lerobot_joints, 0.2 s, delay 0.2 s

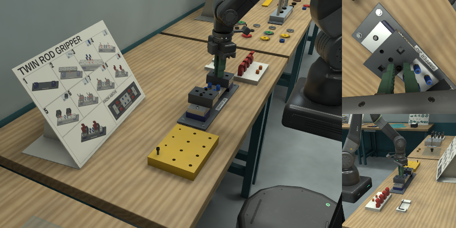R joints -28 29 110 0 41 157, 411 116 95, 0 0 -100, -78 63 0, 15. Torso joints 501. Base. Camera 53 1173 616, 39 -75 -53, -88 -47 1
{"j1.pos": -28.3, "j2.pos": 28.7, "j3.pos": 109.9, "j4.pos": 0.1, "j5.pos": 41.3, "j6.pos": 157.0, "grip.pos": 13, "t1.pos": 500.7, "forward.pos": 0.0, "left.pos": 0.0, "turn_left.pos": 0.0}

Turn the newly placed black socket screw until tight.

{"j1.pos": -28.3, "j2.pos": 28.7, "j3.pos": 109.9, "j4.pos": 0.0, "j5.pos": 41.4, "j6.pos": 103.4, "grip.pos": 13, "t1.pos": 500.8, "forward.pos": 0.0, "left.pos": -0.2, "turn_left.pos": 0.0}
